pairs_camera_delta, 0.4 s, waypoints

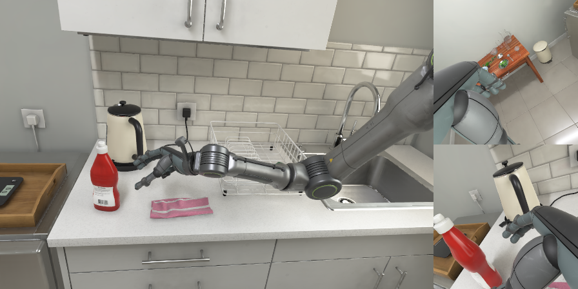R -228 86 869, -86 50 6, -22 -48 85, 91, tips 17 1 148, 28 109 149, 8 110 149, -12 48 79, -25 47 71. L 240 60 -105, -9 90 44, 99 2 16, 114, tips 18 13 147, 25 -124 148, 5 -124 149, -15 -125 145, -33 -123 122. Camera 603, 9 -89 -44

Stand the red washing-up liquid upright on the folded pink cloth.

R: position x=-7 y=-8 z=-7 rotation rx=-3.1 ry=+2.1 rz=+6.6 grip=-1 thumb thumb_x=+0 thumb_y=+0 thumb_z=+0 index index_x=+0 index_y=+0 index_z=+0 middle middle_x=+0 middle_y=-1 middle_z=+0 ring ring_x=+0 ring_y=+0 ring_z=+0 little little_x=+1 little_y=+0 little_z=-1 | L: rotation rx=+0.0 ry=+0.0 rz=+0.1
